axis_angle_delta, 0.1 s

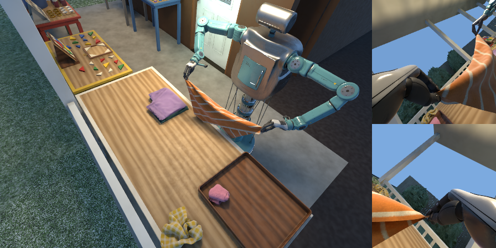R 521 -250 1111, 66 29 -70, 64 28 72, 0, tips 15 49 123, 23 52 126, 5 44 122. L 374 358 1032, 63 -35 -69, -61 33 -72, 0, tips 12 -38 125, 21 -48 125, 9 -50 127. Base. Camera 1230 641 1970, -41 -49 -77, -80 60 4

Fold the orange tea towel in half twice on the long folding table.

right position: 0.0 0.0 0.0; rotation: -0.68 0.49 -0.55 0.1; thumb: 0.3 2.2 -1.1; index: -0.4 -2.0 -1.0; middle: -0.1 -0.1 -0.1
left position: 0.0 0.0 0.0; rotation: 0.28 0.93 0.25 0.1; gripper: 0.0; thumb: 0.6 -3.0 -1.4; index: -0.3 1.6 -0.7; middle: -0.4 1.3 -0.6
base: 0.0 0.0 0.0
